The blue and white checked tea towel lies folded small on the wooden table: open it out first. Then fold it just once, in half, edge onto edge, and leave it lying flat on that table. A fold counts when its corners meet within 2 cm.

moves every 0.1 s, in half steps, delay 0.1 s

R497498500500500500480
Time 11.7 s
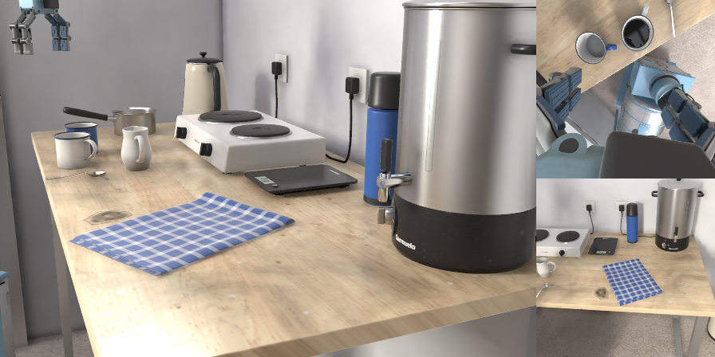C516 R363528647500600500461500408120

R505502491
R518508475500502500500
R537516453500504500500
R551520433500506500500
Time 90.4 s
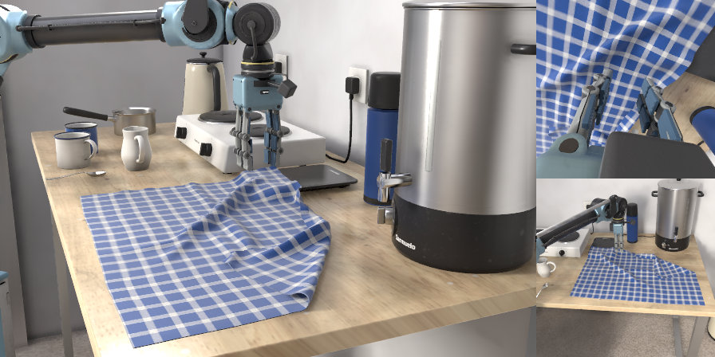C516 R493571543500600500592500540047

R472500376500538500500
R471502374500538500500
R474506375498538501500
R477512375498538501500
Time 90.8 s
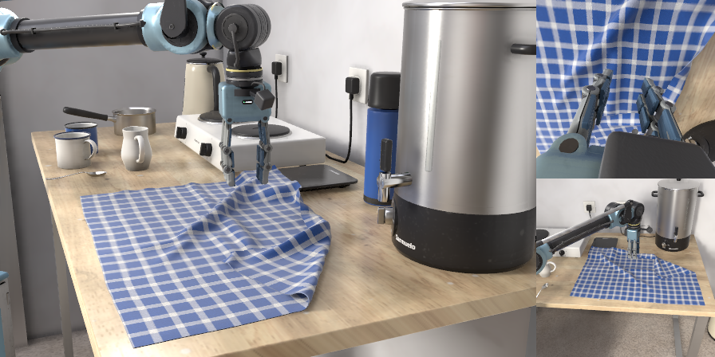C516 R488572520500600501599500517047

R479516378497536500500
R483520386497532500500
R487522400498526501500
R492518422500520500500
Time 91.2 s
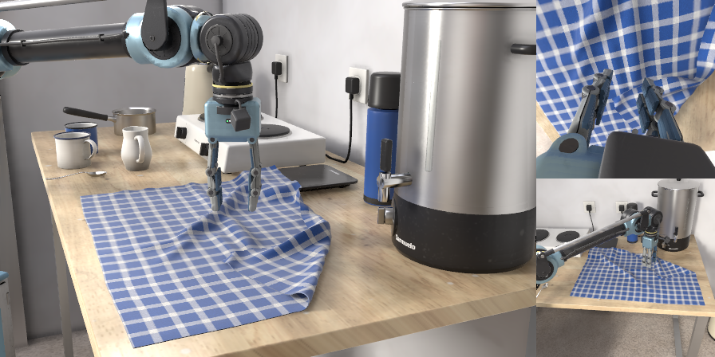C516 R484576492500600500599500490047

R493512447499514498500
R494502474497508500500
hold
hold
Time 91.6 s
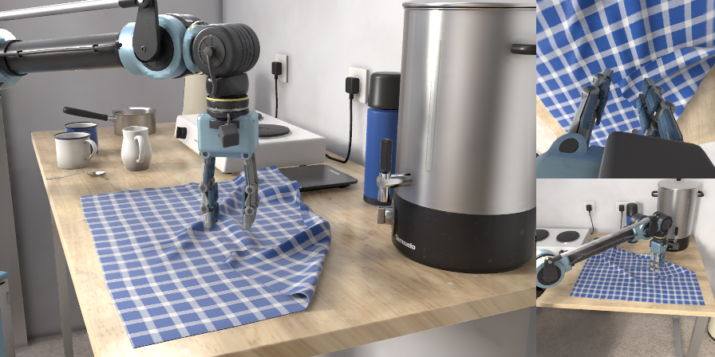C516 R484578485500600500598500483047

R498498501
hold
hold
R501508492500498500500
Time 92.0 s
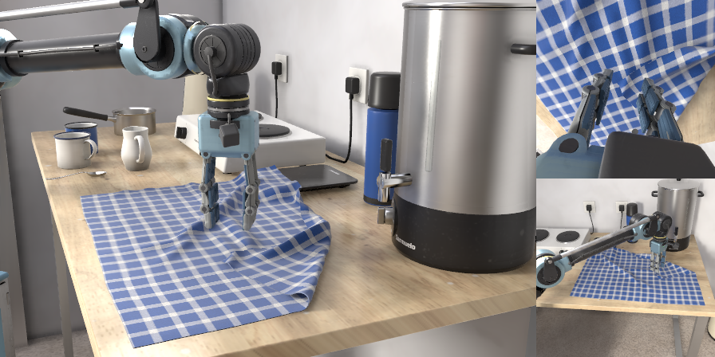C516 R484578485500600500598500483047

R502522480501494502500
R503536475501492502500
R501540476501492502500
R500538484
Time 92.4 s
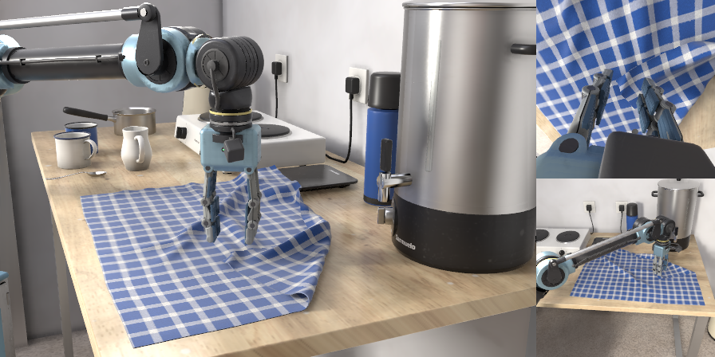C516 R484585481499600500599501487047

R501530494
R498514501
R498504501
hold
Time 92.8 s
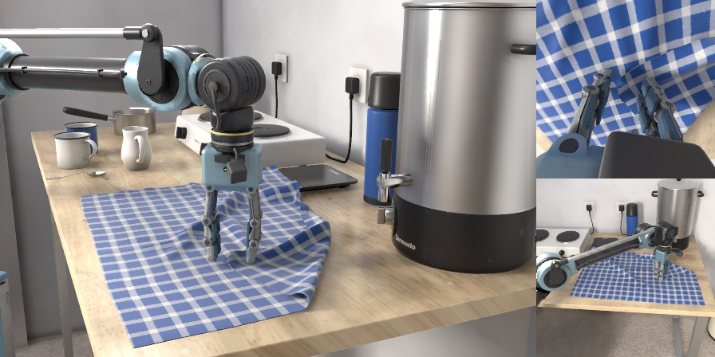C516 R484590480499600501599501488047

hold
R498500501
R498504501499500498500
R498508501
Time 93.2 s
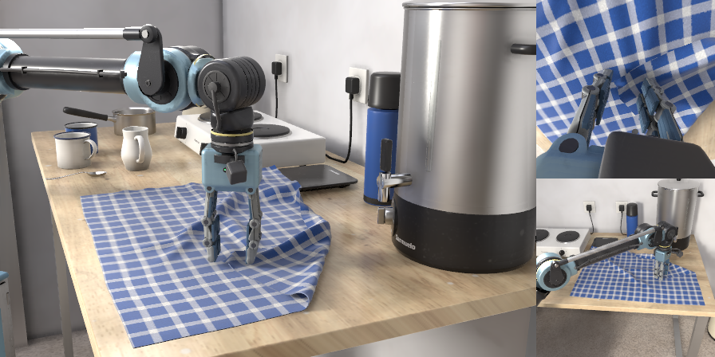C516 R485591480499600500599501488047

R498508501
R500510500
R498508501
R498498501
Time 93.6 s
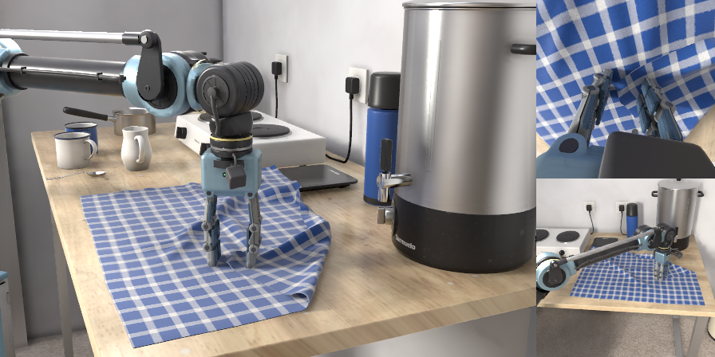C516 R485592480500600500599500488047

hold
hold
hold
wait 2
R502498499500500500488
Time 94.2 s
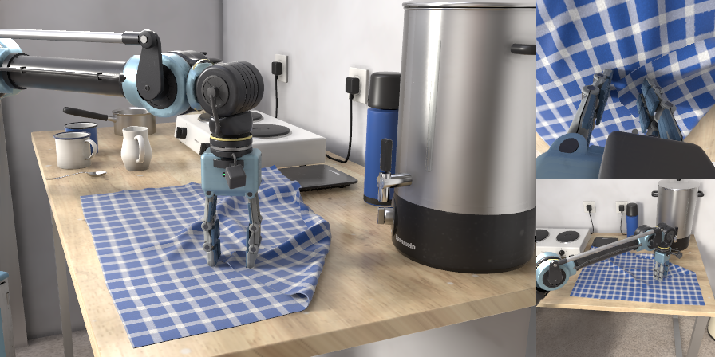C516 R484592480500600500599500488047

R503498497
R506498498500500500477
R507498499
R508498501500500500490
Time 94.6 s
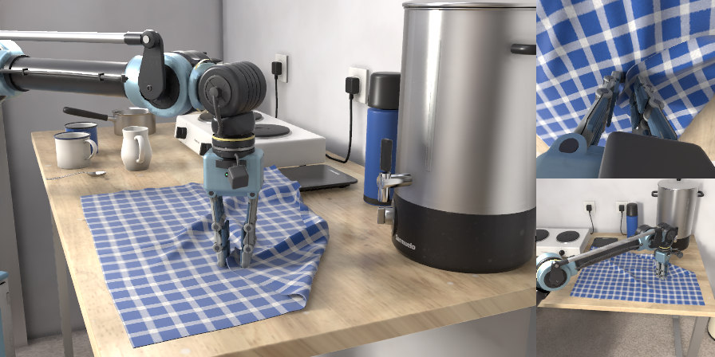C516 R486592479500600500599500488023

R508498501
R509498498500500500493
R507498499500500500494
R506500501500500500495
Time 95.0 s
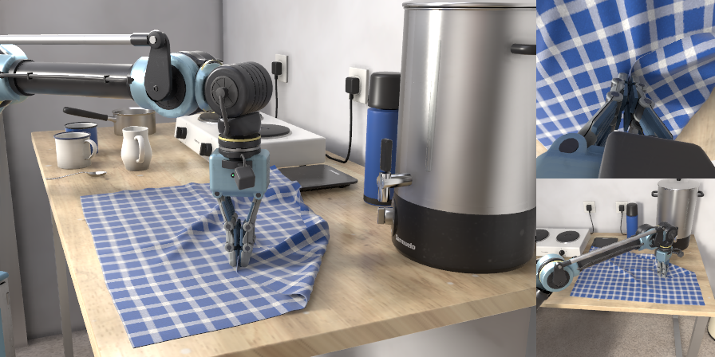C516 R488592479499600500599501488004

hold
R499498498
R499498498
hold
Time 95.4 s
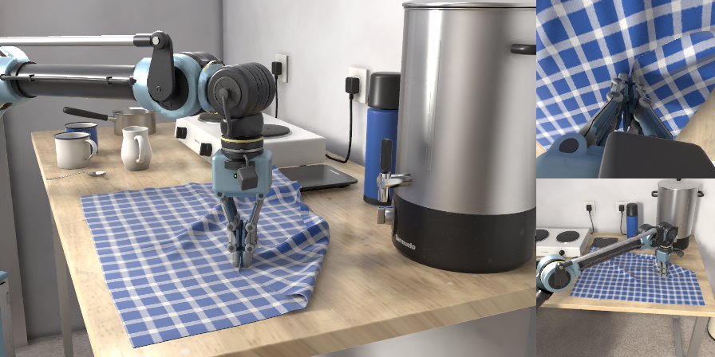C516 R488592479499600500599501488003

hold
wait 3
R500480500
R503460497499500496500
R512436490498502488500
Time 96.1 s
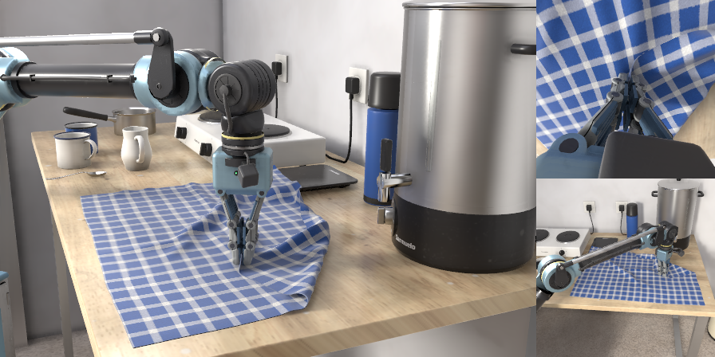C516 R489589479500600500599500488003

R526422482497504480500
R549416471494504464500
R568420466493506449500
R583428459491506441500
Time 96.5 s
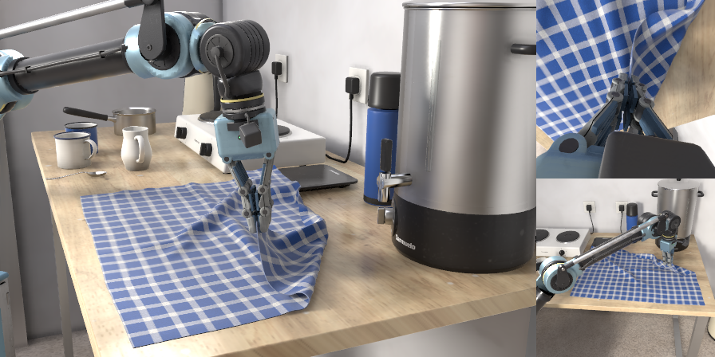C516 R499573473522598497596478486003

R595442455490506436500
R602460454490504436500
R606478459490502439500
R602500464489500448500
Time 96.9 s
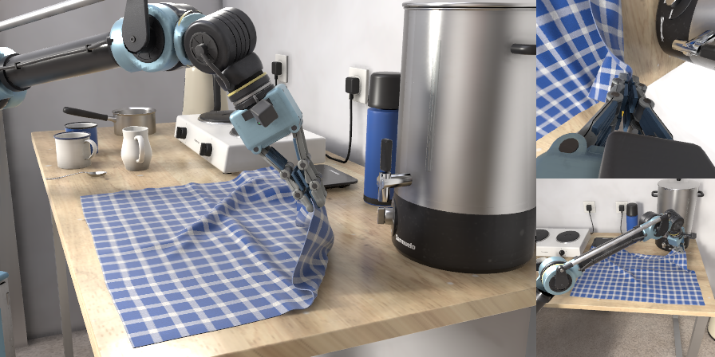C516 R520565464559580490579440486003

R593518472491500456500
R581538479494500464500
R567548487495502471500
R548556492
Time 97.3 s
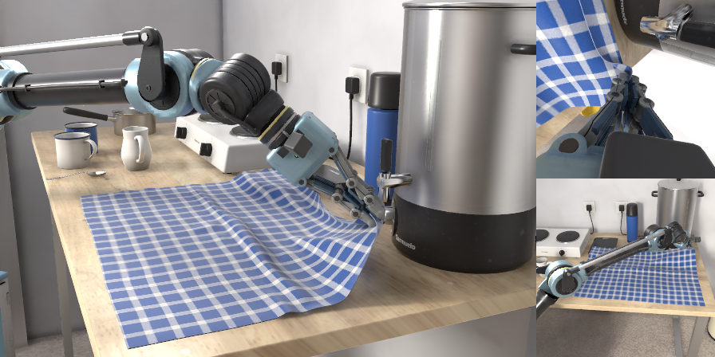C516 R537572459577562486561421490003

R530556499
R517558502500500500500
R512556506501500502500
R508552504503500503500
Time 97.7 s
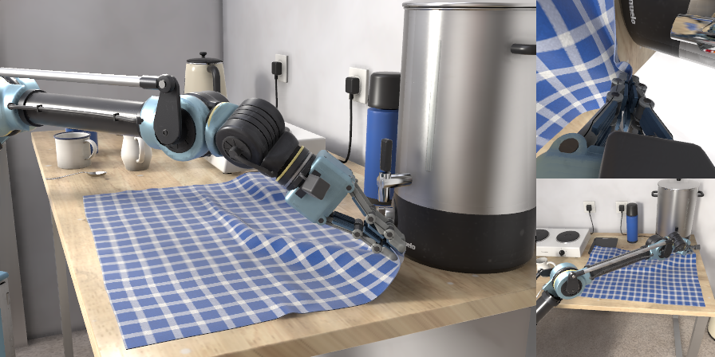C516 R542583459579560486559420490003

R505542503
R501524502500498503500
hold
R497498500500500500500
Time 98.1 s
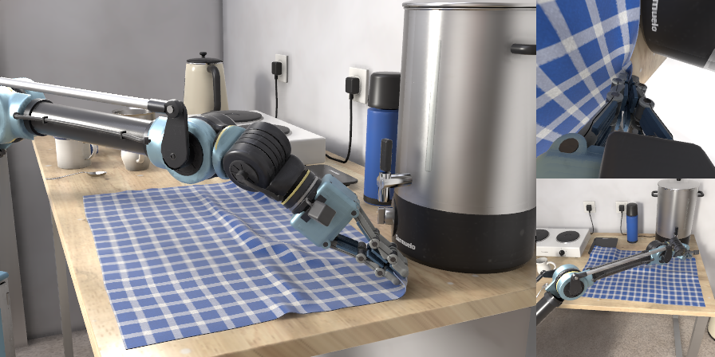C516 R543591460577562487561421490003

hold
hold
R498496501500500500514
hold
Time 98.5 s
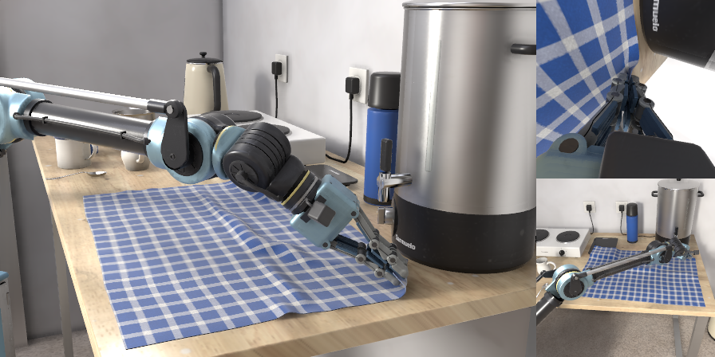C516 R543591460577562487561421489008

hold
hold
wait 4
R497496500500500500492
R497496500500500500492
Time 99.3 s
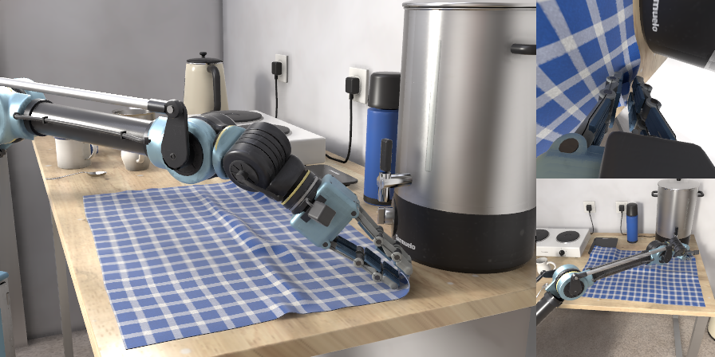C516 R543591460577562487561421489017

R498496501500500500494
hold
R500496500500500500495
hold
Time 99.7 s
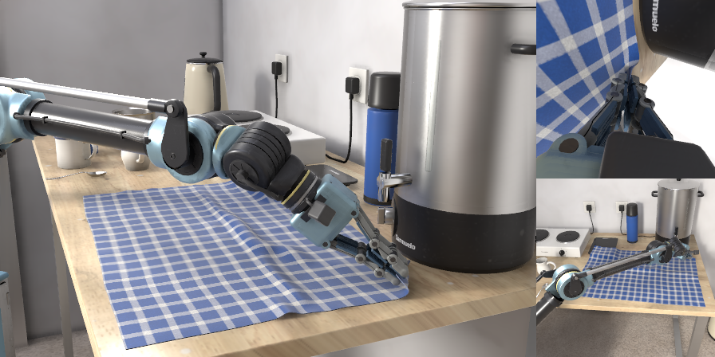C516 R543591460577562487561421489004

hold
hold
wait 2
R492474499499500498500
R486452498
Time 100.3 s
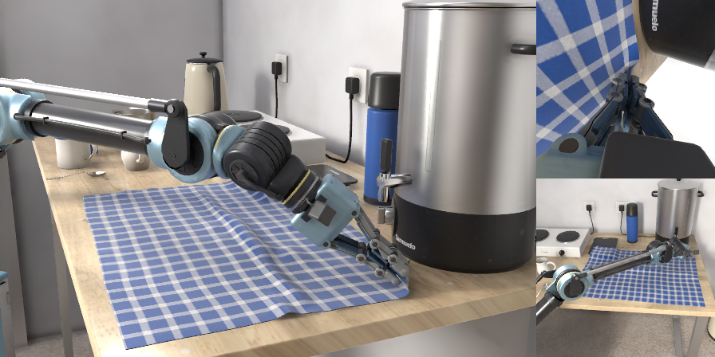C516 R543591460577562487561421489003

R476432496498500501500
R469428497498498504500
R448418496496496508500
R431418494496494514500
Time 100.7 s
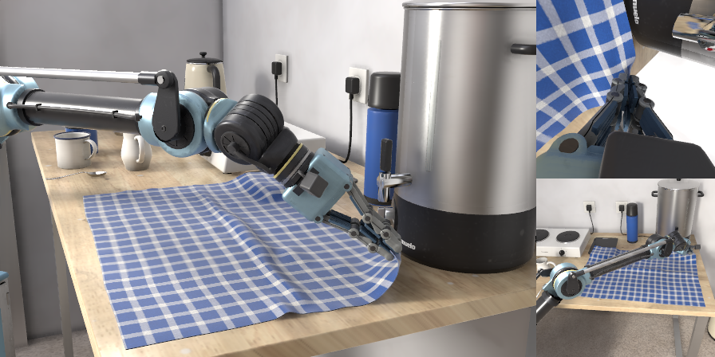C516 R538577459576563487563423491003

R413424493492490522500
R401440495488486530500
R391462498483482537500
R386482502483478542500
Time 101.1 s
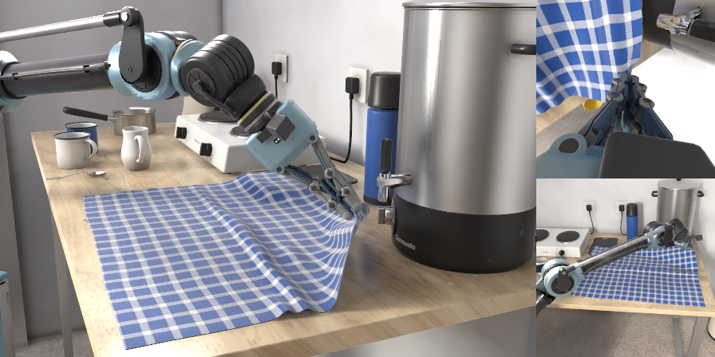C516 R519563458566574487575434501003

R388506500488474548500
R391526498493470555500
R402544496495470555500
R415554496496474552500
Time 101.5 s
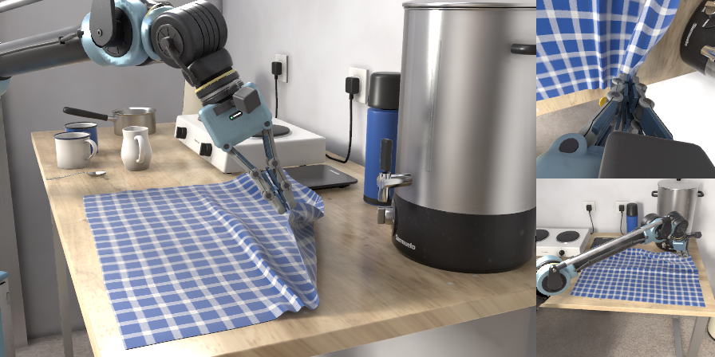C516 R497566458540591491590463522003

R429564495499476547500
R442568495503478542500
R458564495505484532500
R473556498506490523500
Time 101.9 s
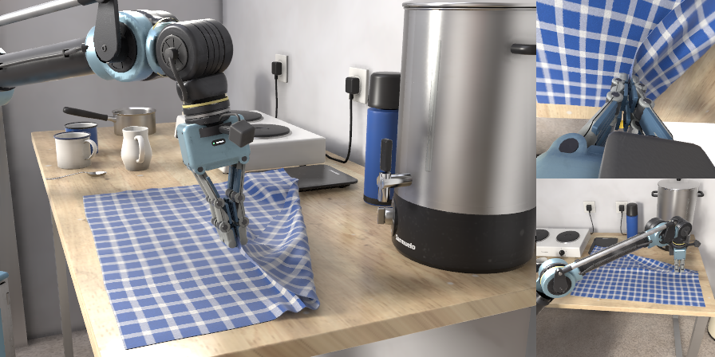C516 R484578457515599494593488536003

R483548498507494518500
R490544498506496513500
R494526499503498507500
hold
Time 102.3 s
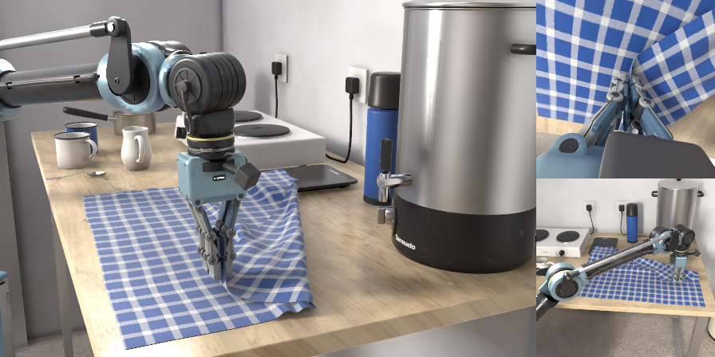C516 R480589456501600499591500540003

hold
R500498500
hold
hold
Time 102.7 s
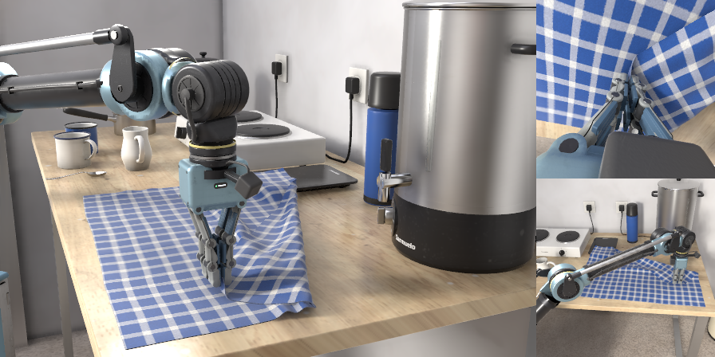C516 R480590456500600500591500541003

R497496500500498500522
R496496498
R492496496
R486498496
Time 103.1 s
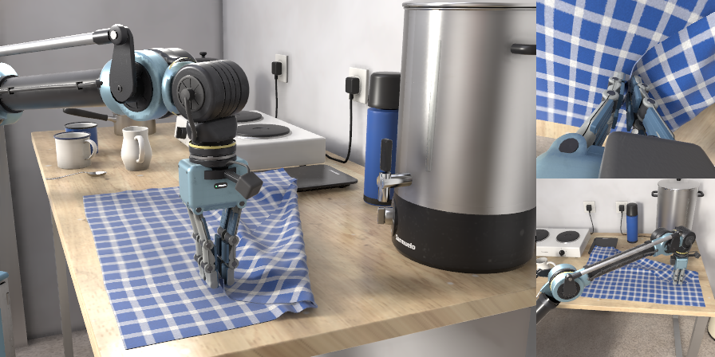C516 R479590456500600500591500541025

R474500490
R463498483
R459492481
R462482484
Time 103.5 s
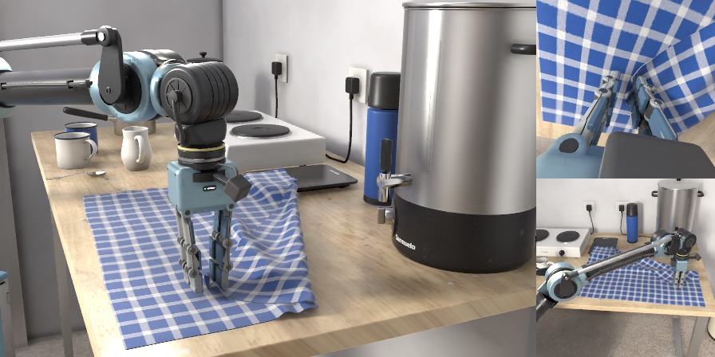C516 R474590453500600500591500541025

R474470490
R486464496
R494474499
hold
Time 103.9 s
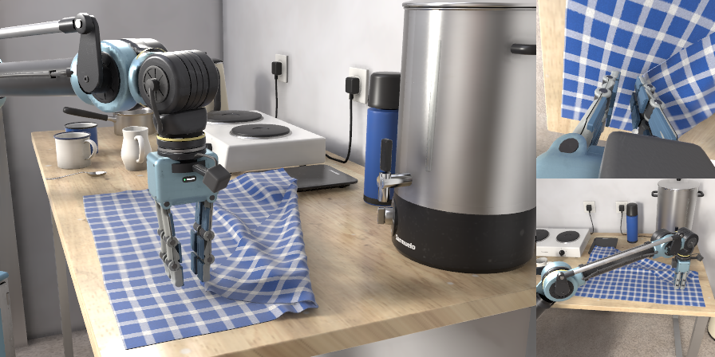C516 R470585451500600500591500541025

hold
hold
R504480517500498500524
R509462537503496500500
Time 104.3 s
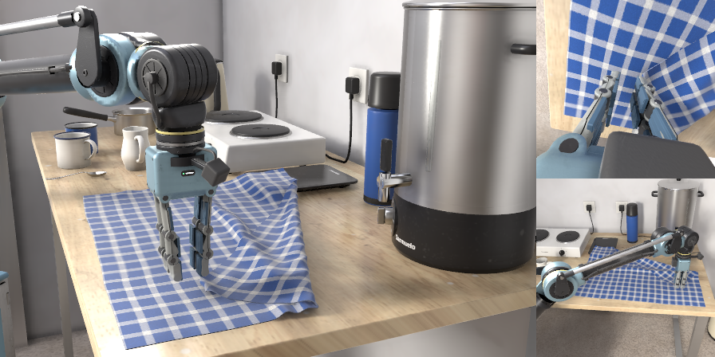C516 R469584451500600500591500541025

R517442563500492500500
R522438582500488500500
R528448611500484500500
R528472621500484500500
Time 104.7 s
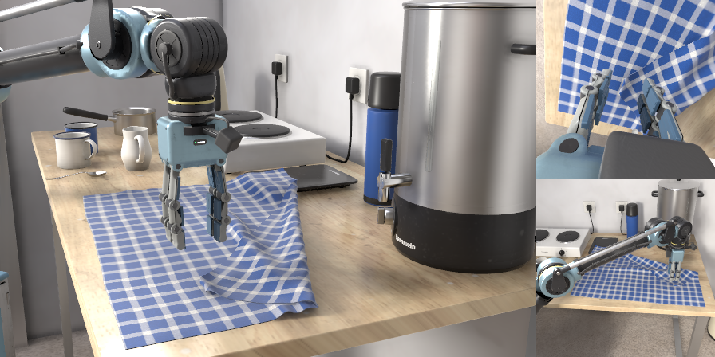C516 R474573465500600500588500548049

R528484631500484500500
R530490630502484499500
R531492631502484499500
R528492631502484499500
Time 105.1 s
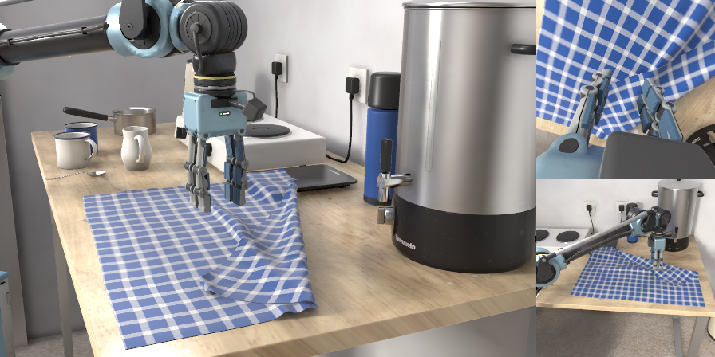C516 R480570489500600500583500556049

R529492633500484500500
R530490630500484500500
R531492631503484500500
R530492630503484500500
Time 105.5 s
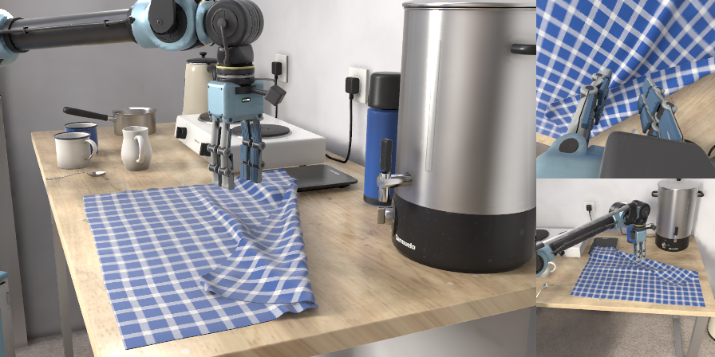C516 R486569516500600499575501566049

R531494631502484499500
R528492631502484499500
R528492631502484499500
R528492631502484499500
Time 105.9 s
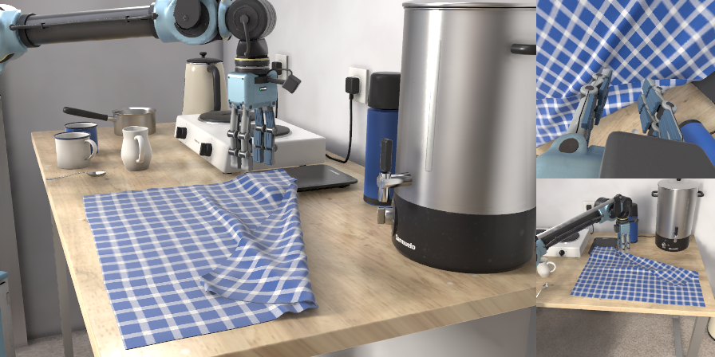C516 R494568547500600500566500575049

R528496631500484500500
R527500632501482502500
R524508632503482500500
R519514629502484499500
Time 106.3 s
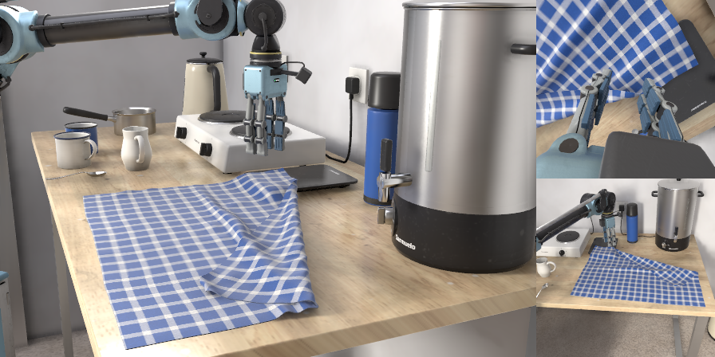C516 R499568571500600500558501582049

R514520622502486499500
R509522611502486499500
R506518585502490499500
R503512559502494499500
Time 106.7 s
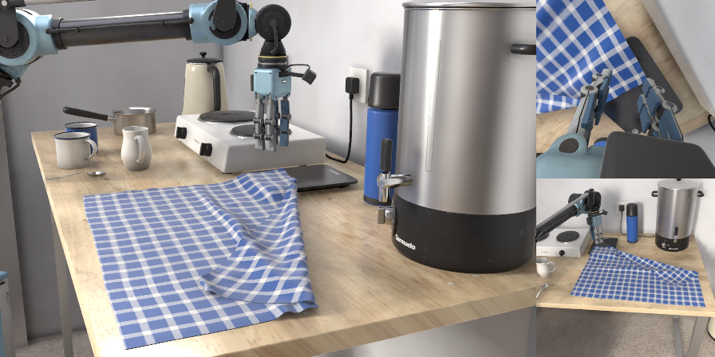C516 R503572596500600500548500588049

R503504529501496502500
hold
hold
hold
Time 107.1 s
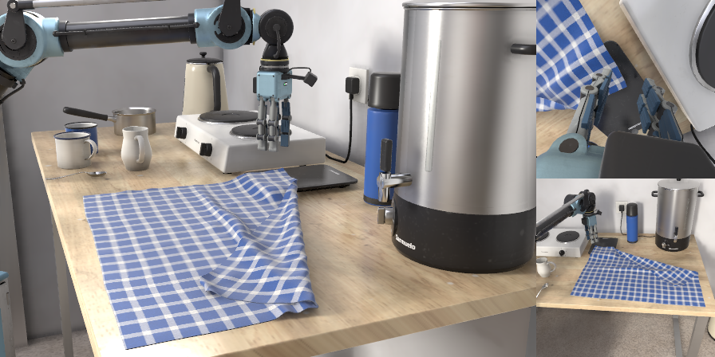C516 R504574604499600500545500589049

R497498500
hold
R500504497502502499497
R506514488
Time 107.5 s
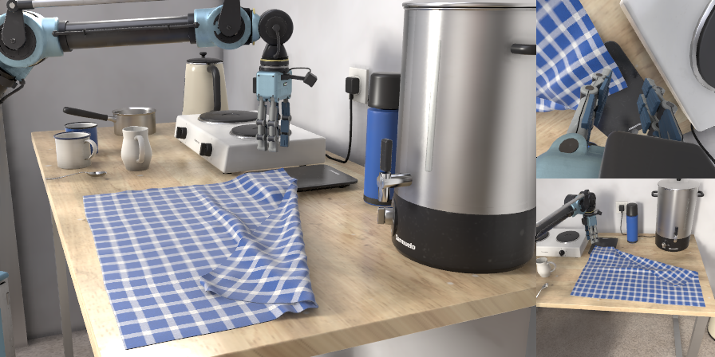C516 R504574604500600501546500589048

R509528480499504498500
R511538478499506498500
R509540485
R504534492
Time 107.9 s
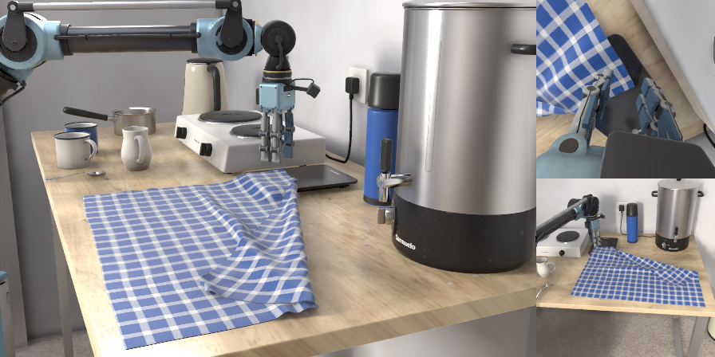C516 R506581600500600501548499588046

R500522497
hold
R498500501
hold
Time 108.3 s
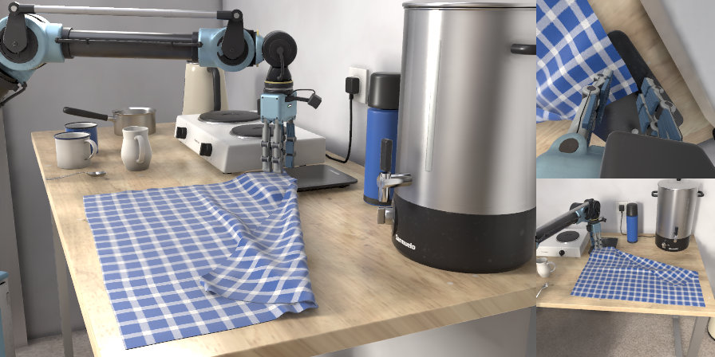C516 R506585599501600501548499588046

hold
R498498501
R498502501498500501500
R498508501
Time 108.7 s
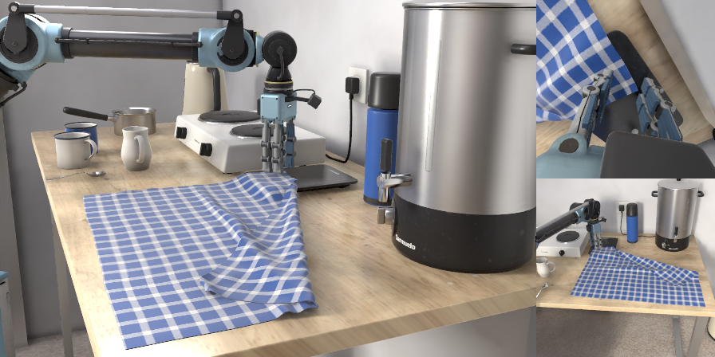C516 R506586599500600500548500588046

R498510501
R498508501
R498508501
R498498501
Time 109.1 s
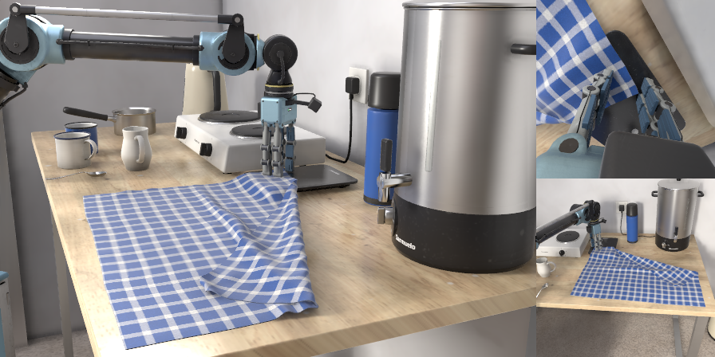C516 R506588599500600500548500588046

hold
hold
hold
hold
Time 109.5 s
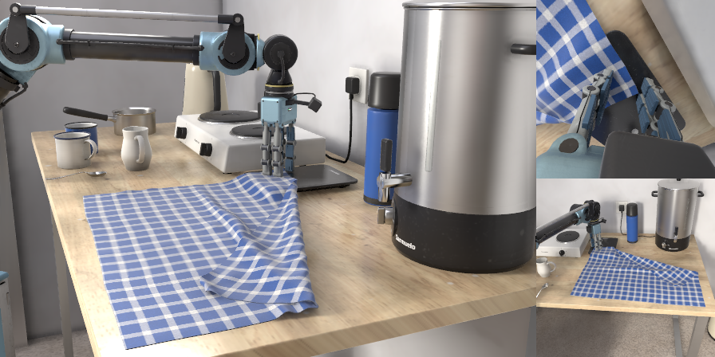C516 R506587599500600500548500588046

hold
R498498501500500500489
R499498498
R497498497500500500482
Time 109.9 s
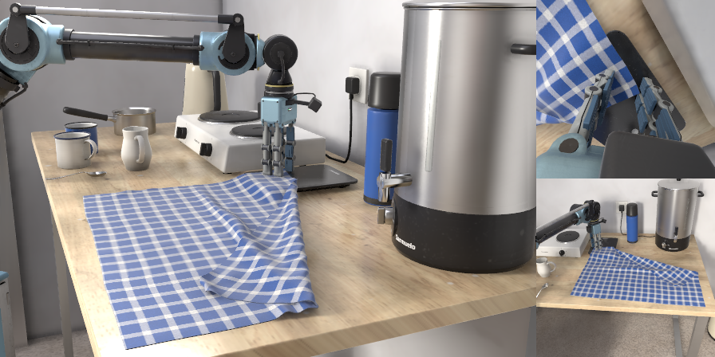C516 R506587599500600500548501588035

R495498494
R493500495500500500490
R495500494500500500490
R495498494500500500493
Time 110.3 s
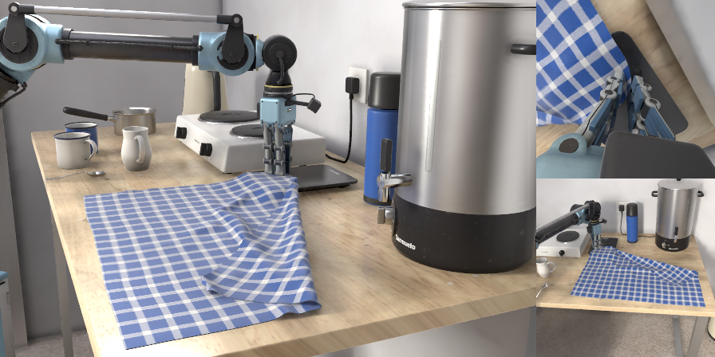C516 R506588598500600500548501588014

R495498494500500500493
R493498495
R496500498500500500495
R499498498
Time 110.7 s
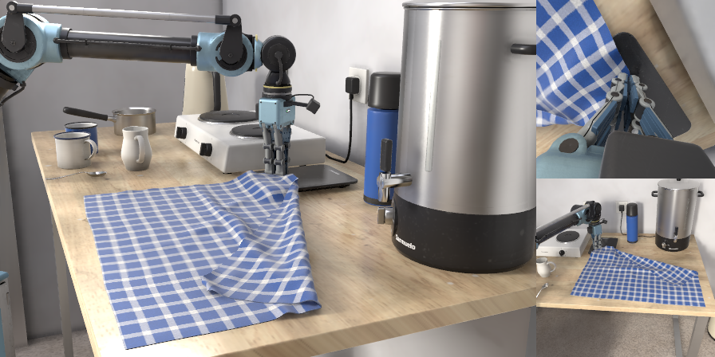C516 R505588597500600500548501588002

hold
hold
hold
R496480501500502500500
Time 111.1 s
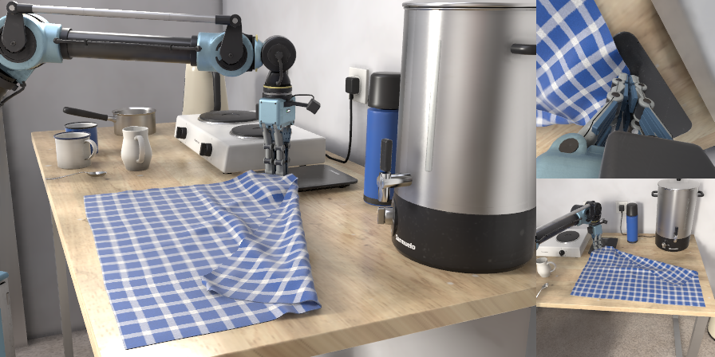C516 R505588597500600500548501588002

R491460502500504500500
R478440505500514497500
R464428506500524497500
R445414505502532499500
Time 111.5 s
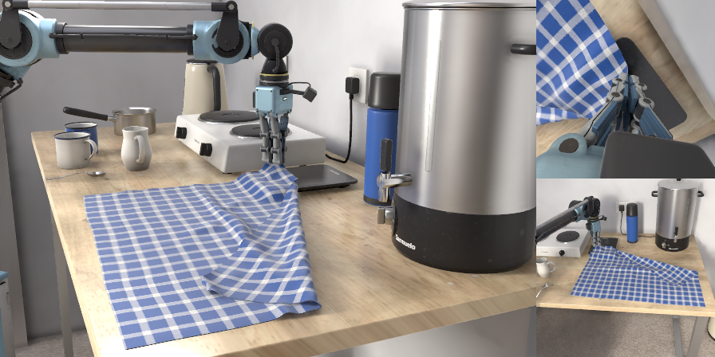C516 R501577597500600500556500583002

R433410503500536500500
R422412498500538500500
R415418496500538500500
R408426491501538502500
